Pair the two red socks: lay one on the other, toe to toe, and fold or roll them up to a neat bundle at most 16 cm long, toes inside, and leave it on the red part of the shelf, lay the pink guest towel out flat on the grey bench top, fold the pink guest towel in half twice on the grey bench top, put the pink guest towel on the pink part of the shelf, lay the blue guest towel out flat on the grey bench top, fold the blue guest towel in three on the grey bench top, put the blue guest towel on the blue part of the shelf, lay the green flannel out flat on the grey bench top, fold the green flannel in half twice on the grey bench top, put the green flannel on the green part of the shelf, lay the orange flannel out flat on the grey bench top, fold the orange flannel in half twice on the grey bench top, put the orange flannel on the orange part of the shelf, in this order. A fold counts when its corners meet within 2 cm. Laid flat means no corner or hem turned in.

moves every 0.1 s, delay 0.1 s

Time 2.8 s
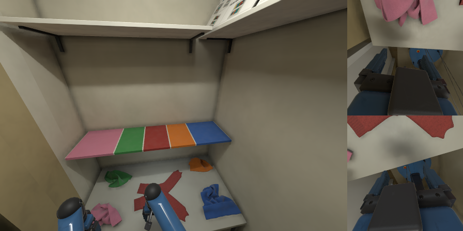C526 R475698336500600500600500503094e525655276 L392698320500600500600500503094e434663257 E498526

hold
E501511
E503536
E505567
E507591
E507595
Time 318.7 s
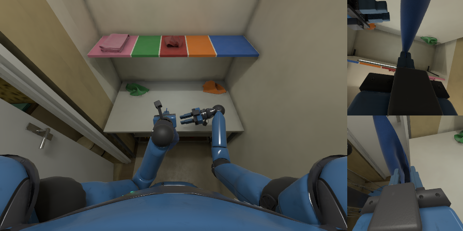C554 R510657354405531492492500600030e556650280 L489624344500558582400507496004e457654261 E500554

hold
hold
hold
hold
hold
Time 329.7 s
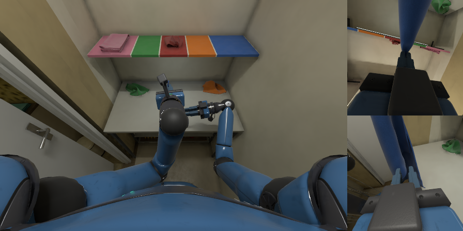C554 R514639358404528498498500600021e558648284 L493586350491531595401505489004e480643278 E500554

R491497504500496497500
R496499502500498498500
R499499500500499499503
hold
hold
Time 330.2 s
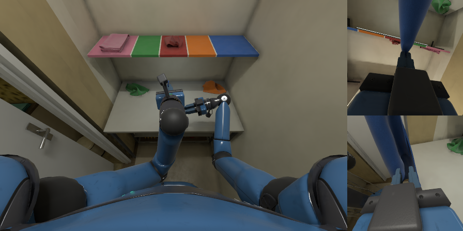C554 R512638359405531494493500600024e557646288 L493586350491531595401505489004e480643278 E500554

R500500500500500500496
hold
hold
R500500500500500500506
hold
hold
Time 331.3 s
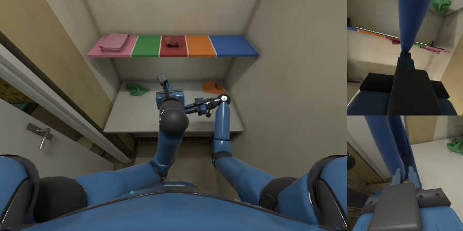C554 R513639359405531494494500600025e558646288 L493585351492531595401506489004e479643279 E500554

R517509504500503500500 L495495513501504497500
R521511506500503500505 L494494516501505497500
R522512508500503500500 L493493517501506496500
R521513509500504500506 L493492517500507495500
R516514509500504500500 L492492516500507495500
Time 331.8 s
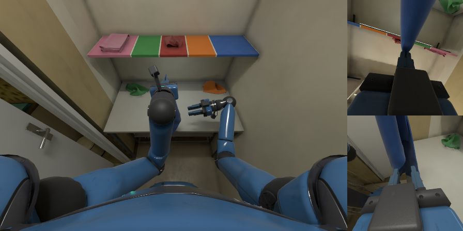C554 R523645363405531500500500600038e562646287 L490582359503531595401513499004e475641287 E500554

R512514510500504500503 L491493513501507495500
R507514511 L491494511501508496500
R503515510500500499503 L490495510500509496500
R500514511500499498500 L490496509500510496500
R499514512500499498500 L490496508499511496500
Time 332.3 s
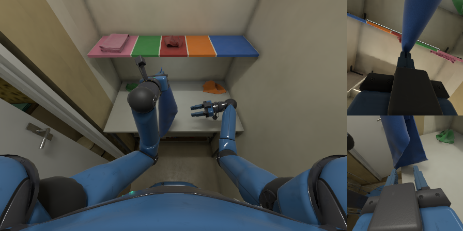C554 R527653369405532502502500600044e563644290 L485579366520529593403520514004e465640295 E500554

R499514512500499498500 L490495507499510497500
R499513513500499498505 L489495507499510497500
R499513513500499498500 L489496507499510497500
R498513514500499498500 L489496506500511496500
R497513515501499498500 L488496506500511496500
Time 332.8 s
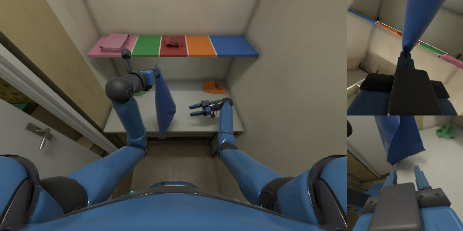C554 R526661376406535500500500600049e564639298 L479577370540529587409527532004e453638301 E500554

R497513515501499498504 L488496505499510497500
R497512515500499498500 L489497503499509497500
R498511514500499498500 L489497501499509497500
R498509511500499499500 L491497500500507498500
R498507508 L494498500500505498500
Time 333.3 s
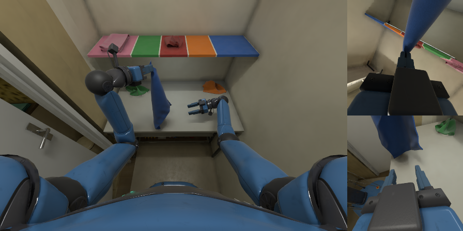C554 R525667384407537498497500600053e564632308 L473576371555528579417532546004e442636304 E500554

R499503504500500499500 L497499499500503499500
R500500501500500499505 L499499499
hold
hold
hold
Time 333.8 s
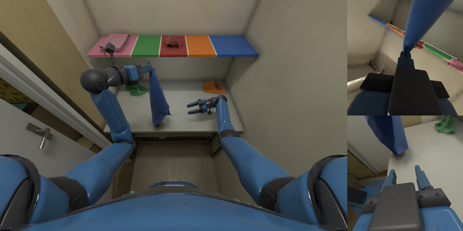C554 R525668385407538497497500600053e564630309 L472575372557528577419532548004e440636304 E500554

R500500500500500500505
R500500500500500500497
hold
hold
hold
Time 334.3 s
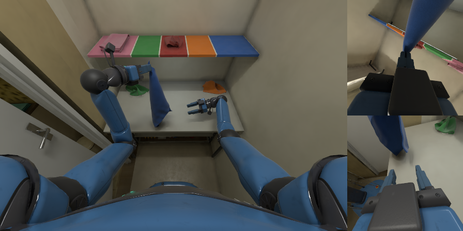C554 R525668385407538497497500600055e564630309 L472575372557528578418532548004e440636304 E500554

hold
hold
hold
hold
hold
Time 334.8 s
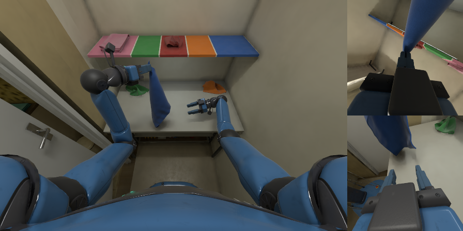C554 R525668385407538497497500600055e564630309 L472575372557528578418532548004e440636304 E500554

hold
hold
hold
hold
hold
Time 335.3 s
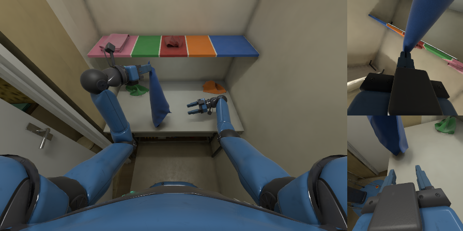C554 R525668385407538497497500600055e564630309 L472575372557528578418532548004e440636304 E500554

hold
hold
hold
hold
hold
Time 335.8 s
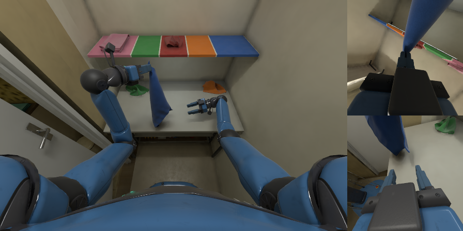C554 R525668385407538497497500600055e564630309 L472575372557528578418532548004e440636304 E500554

hold
hold
hold
hold
hold
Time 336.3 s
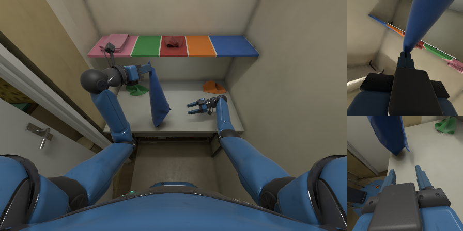C554 R525668385407538497497500600055e564630309 L472575372557528578418532548004e440636304 E500554

hold
hold
hold
hold
hold
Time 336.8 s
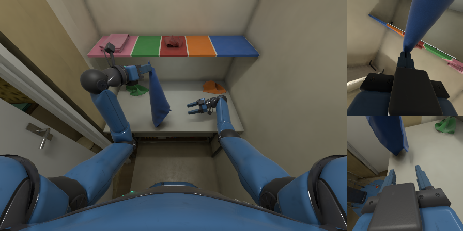C554 R525668385407538497497500600055e564630309 L472575372557528578418532548004e440636304 E500554

hold
hold
hold
hold
hold
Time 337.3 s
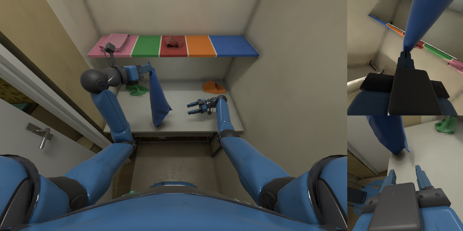C554 R525668385407538497497500600055e564630309 L472575372557528578418532548004e440636304 E500554

hold
hold
hold
hold
hold
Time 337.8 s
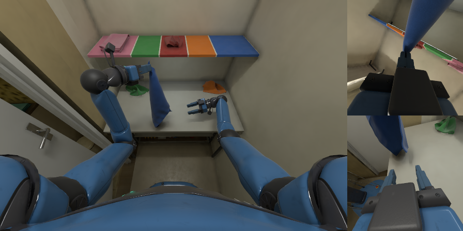C554 R525668385407538497497500600055e564630309 L472575372557528578418532548004e440636304 E500554

hold
hold
hold
hold
hold
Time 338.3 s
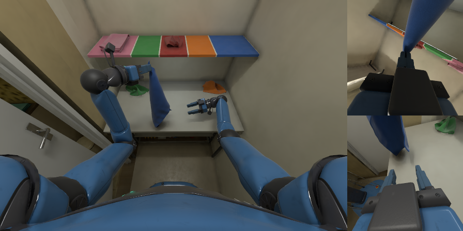C554 R525668385407538497497500600055e564630309 L472575372557528578418532548004e440636304 E500554

hold
hold
hold
hold
hold
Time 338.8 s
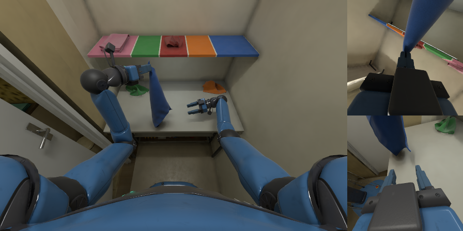C554 R525668385407538497497500600055e564630309 L472575372557528578418532548004e440636304 E500554

hold
hold
hold
hold
hold
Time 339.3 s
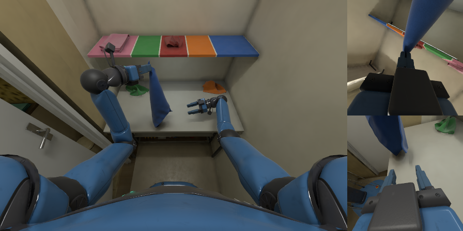C554 R525668385407538497497500600055e564630309 L472575372557528578418532548004e440636304 E500554

hold
hold
hold
hold
hold
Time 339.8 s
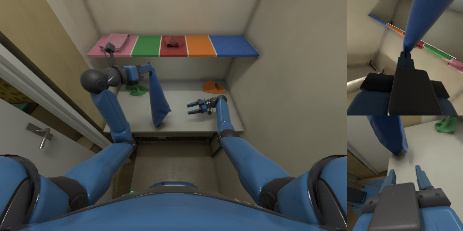C554 R525668385407538497497500600055e564630309 L472575372557528578418532548004e440636304 E500554

hold
hold
hold
hold
hold
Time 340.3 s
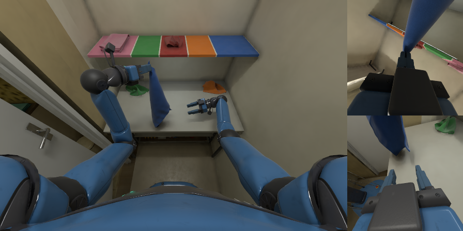C554 R525668385407538497497500600055e564630309 L472575372557528578418532548004e440636304 E500554

hold
R494499500500501499504
R487499501
R481500502500502498500
R477500503500504496503
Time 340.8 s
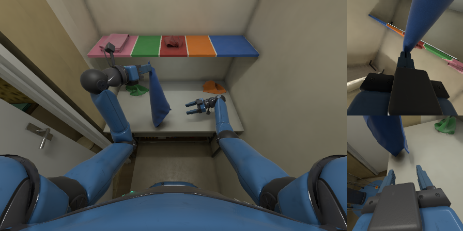C554 R520668386408539499499500600059e561632308 L472575372557528578418532548004e440636304 E500554

R474501502500504496500
R472500501500504496500
R471501500500503497500
R471502500500502498500
R471505501
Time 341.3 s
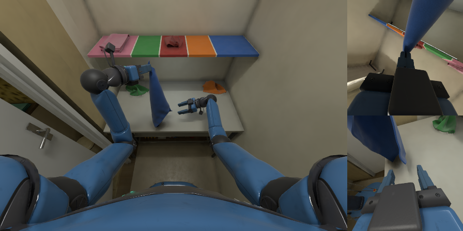C554 R504669386411545504505500600063e554636304 L472575372557528578418532548004e440636304 E500554

R472509501500501500504
R475511501
R478512501
R482510500
R487508499501500500497
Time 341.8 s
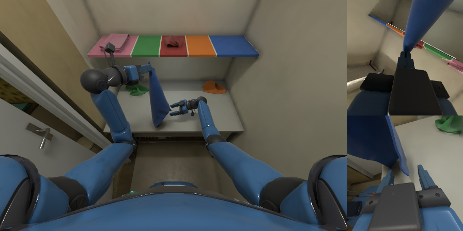C554 R491675387411545505506501600067e548635305 L472575372557528578418532548004e440636304 E500554

R493504499
R498501500500500500500
hold
hold
hold
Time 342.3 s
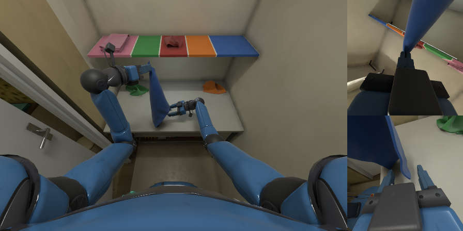C554 R489676387411545505506500600064e548634305 L472575372557528578418532548004e440636304 E500554

hold
hold
hold
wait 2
R501500500500500500488
R501500500500500500475
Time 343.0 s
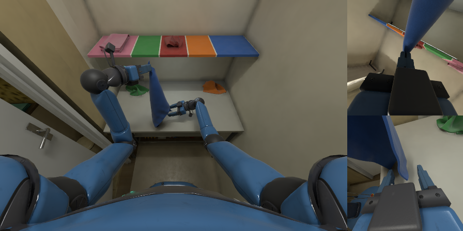C554 R489676387411545505506500600064e548634306 L472575372557528578418532548004e440636304 E500554

R501499499
R501499499500500500467
hold
R501499500500500500483
R502499500
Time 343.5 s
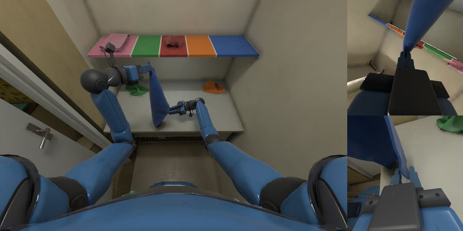C554 R490676387411545505506500600019e548635305 L472575372557528578418532548004e440636304 E500554

R502500500500500500494
R502500500500500500494
hold
R501499499
R500499499
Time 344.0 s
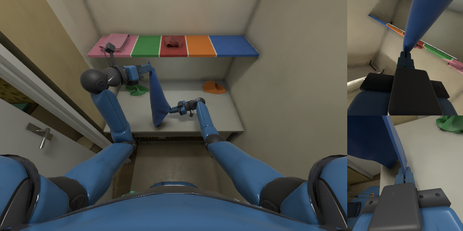C554 R491676387411545505506500600007e548635305 L472575372557528578418532548004e440636304 E500554

hold
hold
hold
hold
hold
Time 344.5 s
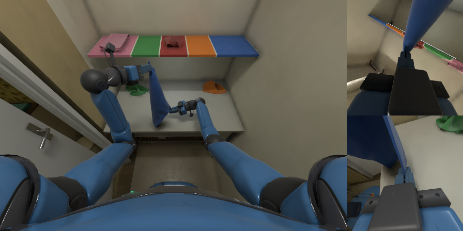C554 R491676387411545505506500600007e548635305 L472575372557528578418532548004e440636304 E500554

hold
hold
hold
R506497499502501498500 L497501499499499498500
R513494498504502496500 L492502499497497496500
R520492496507503495500 L488502498496496495500
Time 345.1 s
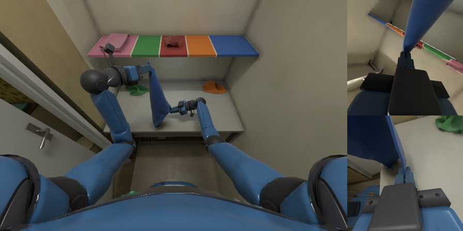C554 R494674386413548508508497600007e549637302 L470576371556528578418536545004e439637303 E500554

R523490494509503493500 L486503497494494495500
R526488493509504492500 L485506497493493494500
R527487493509505492500 L484507497493492493500
R527487493510505491500 L485508497493492492500
R527486493511504491500 L486508497493492493500
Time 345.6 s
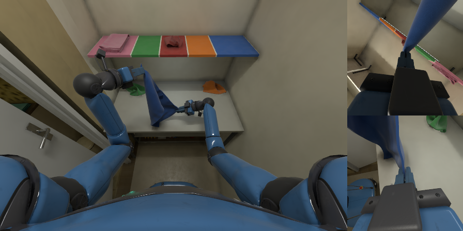C554 R508668383422558524514478597007e553645290 L462579370549531581419550530004e436638301 E500554

R525485492510504491500 L487509496492492493500
R525484492509504491500 L489510496492492492500
R524483491509503491500 L490511496493492492500
R524483490509503491500 L490511495492491492500
R524482491508503491500 L490512494492491491500
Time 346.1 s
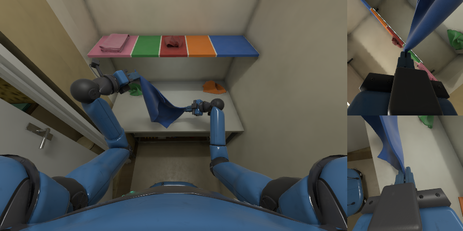C554 R522659378435565541515458590007e554650280 L456585368541537583424565509004e435641298 E500554

R523482491508502491500 L490513494492491491500
R521482491508502491500 L490513494492491491500
R520483489508503491500 L491514494492492492500
R519481489508503491500 L493514494492492492500
R518480489508503491500 L495515493492491491500
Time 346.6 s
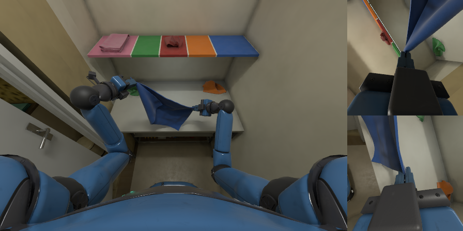C554 R534649373449567554511443581007e555652274 L451593365534543583436576487004e435644292 E500554

R517481489508503491500 L497515494492491491500
R516482490508503491500 L498517495492491491500
R515481490508503491500 L499518495493491491500
R514480490508503490500 L499520495494491491500
R512480490507503490500 L499521495494491491500
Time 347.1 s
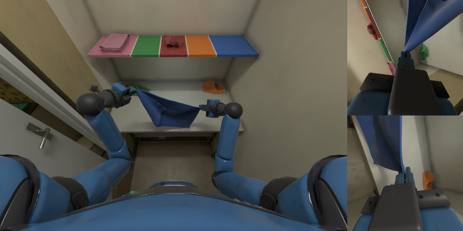C554 R542639367465566567504430571007e555653269 L450603362528549582454582467004e438648284 E500554

R511479490507503491500 L499521495493491491500
R510478490508503491500 L499523495493491491500
R510478489508503491500 L499524496494491491500
R509479489507503492500 L499524496494491491500
R508481490506503492500 L500522496494492492500
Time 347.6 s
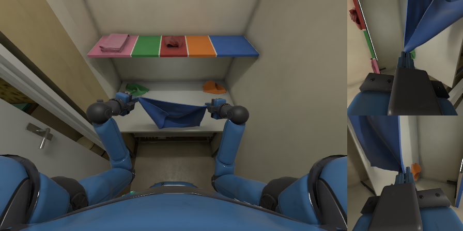C554 R548627361480561577495421561007e554654267 L449616360523555580475583450004e441653273 E500554

R505485492505502493500 L501518497495494494500
R503489495504502496500 L500514498497496496500
R502494498502501498500 L499508499498498497500
R500498499
L500499500500499500500
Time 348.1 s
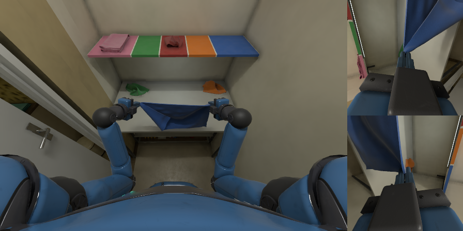C554 R549622359486557581490418557007e554654266 L449622359522557579485582445003e442654268 E500554

R500500500
hold
hold
hold
hold
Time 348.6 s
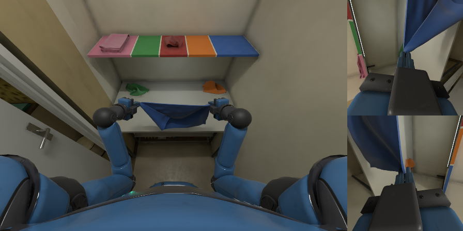C554 R549622359486557581490418557007e554654266 L449622359521557579485582445003e442654268 E500554

hold
L500500500
hold
hold
hold
hold
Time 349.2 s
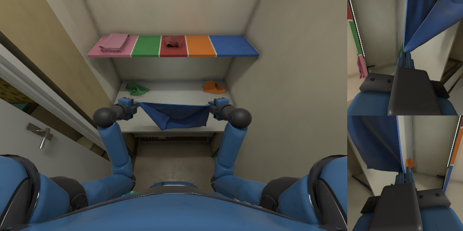C554 R549622359486557581490418557007e554654266 L449622359521557579485582445003e442654268 E500554

hold
hold
hold
R500492502501500500500 L500500501
R499483505503499500500 L500501501
R497475508504498501500 L500502502
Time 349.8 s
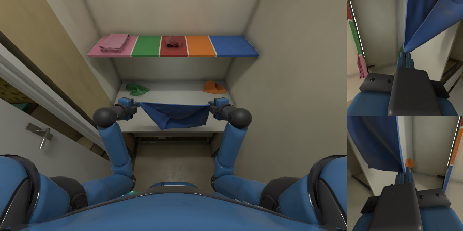C554 R549620359486556581490417556007e554653269 L449622359521557579485582445003e442654268 E500554

R496469511505498501500 L500502503
R495466512506498501500 L500502503
R492464512506498502500 L500502503
R490463511506498502500 L500502502
R490463510506498501500 L500503502
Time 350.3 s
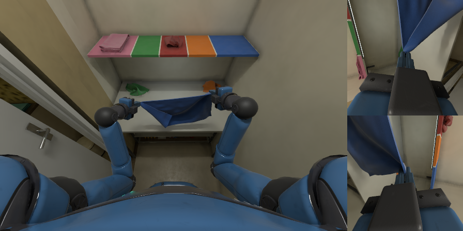C554 R546602365482548586490412547007e555647286 L450623361521557579485582445003e442654267 E500554

R489463507507498501500 L499503503
R488464505507498500500 L499503503500500499500
R487464504507498499500 L500503502500499498500
R486465504508498499500 L501503502499498498500
R484466504508498499500 L502503502499498498500
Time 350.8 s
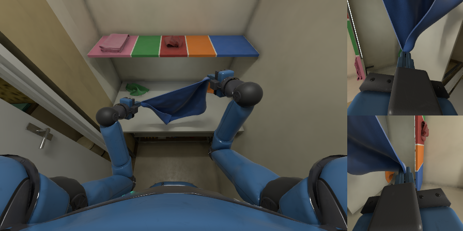C554 R540582369478536591489407535007e552639301 L450625362522557579487582445003e442654266 E500554

R481467504508498499500 L502503502
R478467503508498499500 L502504502499499498500
R476467502507499499500 L503504501499498497500
R476469501507499499500 L503503501
R477472499507499499500 L503503501500499498500
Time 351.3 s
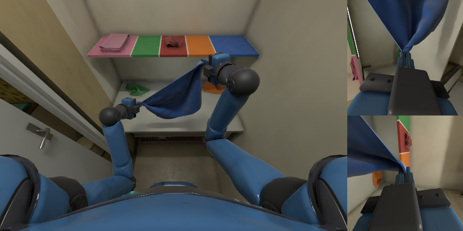C554 R528565371476524594486403521007e542629310 L451627363522557579491582443003e443654265 E500554

R481477499506499499500 L502503501
R486483499504499499500 L502502501499499499500
R493492499
L501500500500499500500
R500499500
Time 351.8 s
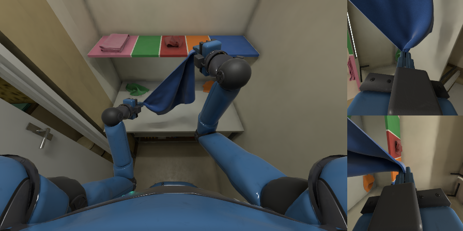C554 R521556371475518595484402514007e536625313 L452628364522557579493582443003e443655265 E500554

L500500500
hold
hold
hold
R501500500
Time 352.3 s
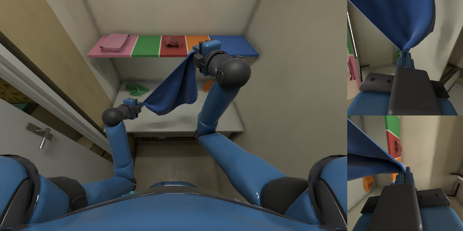C554 R520556371475518595484402514007e535625313 L452628364522557579493582443003e443655265 E500554

hold
hold
hold
hold
hold
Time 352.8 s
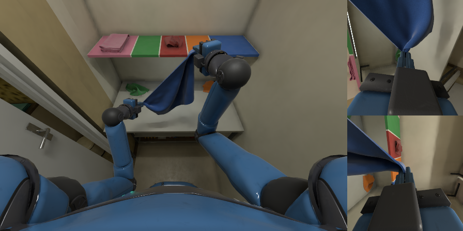C554 R521556371475518595484402514007e536625313 L452628364522557579493582443003e443655265 E500554

hold
hold
hold
hold
hold
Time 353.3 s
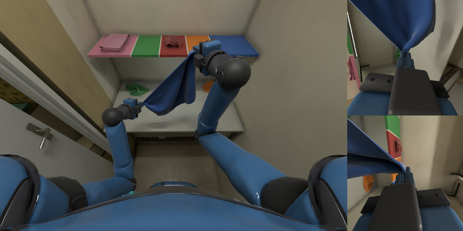C554 R521556371475518595484402514007e536625313 L452628364522557579493582443003e443655265 E500554

hold
hold
hold
hold
hold
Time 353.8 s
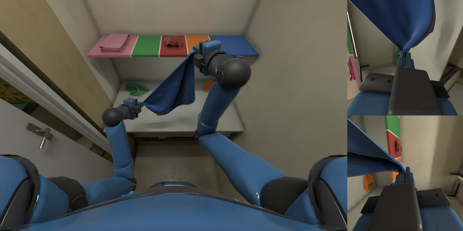C554 R521556371475518595484402514007e536625313 L452628364522557579493582443003e443655265 E500554

hold
hold
hold
hold
hold
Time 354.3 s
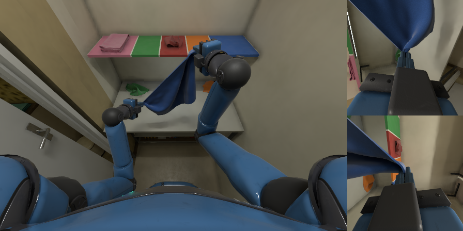C554 R521556371475518595484402514007e536625313 L452628364522557579493582443003e443655265 E500554

hold
hold
hold
hold
hold
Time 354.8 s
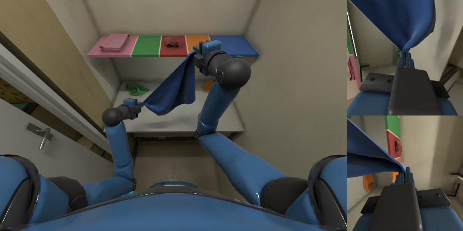C554 R521556371475518595484402514007e536625313 L452628364522557579493582443003e443655265 E500554

hold
hold
hold
hold
hold
